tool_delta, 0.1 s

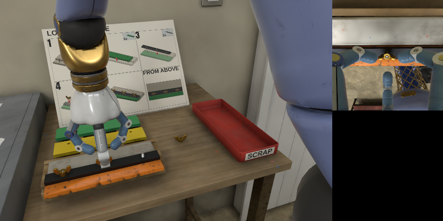R -133 305 395, 0 100 0, 98 0 -21, 39, tips 0 -27 132, 23 13 133, -24 14 133. Base. Camera 381, -1 46 89, 100 2 0

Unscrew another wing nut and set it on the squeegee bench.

R501500503500500500499t500501500i500500500m500500500 B500500500
